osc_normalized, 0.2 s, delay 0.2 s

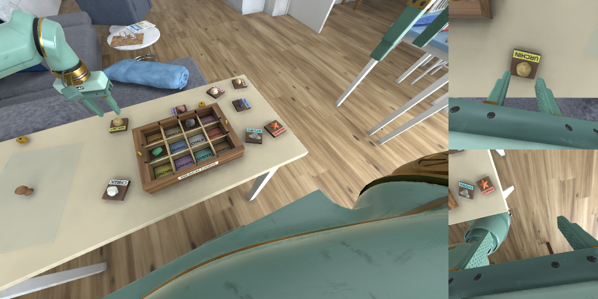R 335 -461 1085, 0 0 -100, 0 -100 0, 110. L 663 180 868, 0 1 -100, 21 98 1, 42. Base. Camera 184 -27 1229, 46 -20 -86, -40 -92 0

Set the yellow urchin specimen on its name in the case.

[0.000, 0.000, 0.000, 0.000, 0.000, 0.000, -1.00, 0.001, 0.000, -0.105, 0.000, 0.000, 0.000, 0.22, 0.000, 0.000, 0.000]
